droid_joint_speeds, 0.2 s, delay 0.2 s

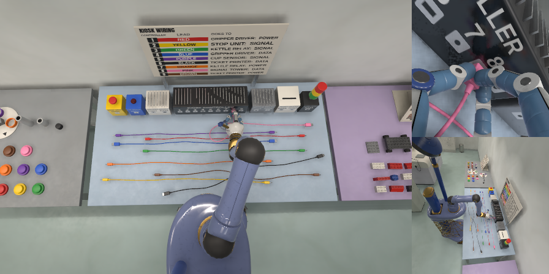R joints 21 59 4 119 -15 -63 62, 632 -113 56, 92 -3 -39, 14 -91 40, 4, tips 0 -15 145, 1 0 140, -10 10 145. Torso joints 590. Base. Camera 189 38 1264, 26 0 -97, -3 -100 0

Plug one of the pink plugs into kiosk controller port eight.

[0.02, -0.02, -0.01, 0.10, -0.02, -0.08, -0.01, 1.00, 0.000, -0.067, 0.032, 0.041, 0.019, 0.029, -0.077, 0.061, 0.054, 0.000, 0.002, 0.000, 0.00]
